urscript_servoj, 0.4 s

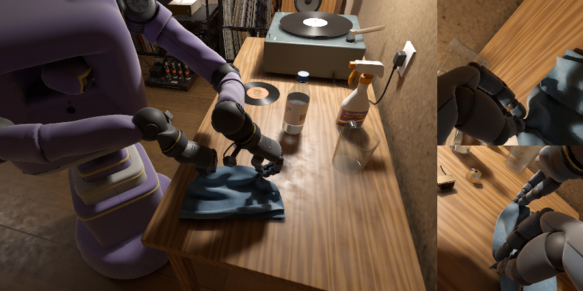R joints 80 -19 -89 60 -123 53 -147, 467 251 58, -10 5 -99, 60 80 -2, 0, tips 16 32 106, 26 43 107, 7 43 107. L joints 46 39 -35 99 13 -110 74, 549 390 53, -14 8 -99, -56 -83 2, 0, tips 17 -28 105, 26 -40 106, 7 -40 106. Torso joints 256. Camera 883 89 566, -65 33 -69, 48 87 -4
servoj([1.3940, -0.3335, -1.5454, 1.0418, -2.1538, 0.9230, -2.5668]) # right
rq_move(255) # right
set_thumb([0.016, 0.032, 0.106]) # right
set_index([0.026, 0.043, 0.107]) # right
set_middle([0.007, 0.043, 0.107]) # right
servoj([0.8107, 0.6878, -0.6068, 1.7211, 0.2301, -1.9261, 1.2890]) # left
rq_move(255) # left
set_thumb([0.017, -0.028, 0.105]) # left
set_index([0.026, -0.040, 0.106]) # left
set_middle([0.007, -0.040, 0.106]) # left
set_torso([0.256])

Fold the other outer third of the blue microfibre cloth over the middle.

servoj([1.4358, -0.2768, -1.5293, 0.9435, -1.9307, 0.8687, -2.6117]) # right
set_thumb([0.020, 0.063, 0.090]) # right
set_index([0.026, 0.024, 0.094]) # right
set_middle([0.007, 0.032, 0.101]) # right
servoj([1.0455, 0.5156, -0.7654, 1.3884, 0.1870, -1.9814, 1.1013]) # left
set_thumb([0.021, -0.057, 0.092]) # left
set_index([0.026, -0.021, 0.094]) # left
set_middle([0.007, -0.029, 0.101]) # left
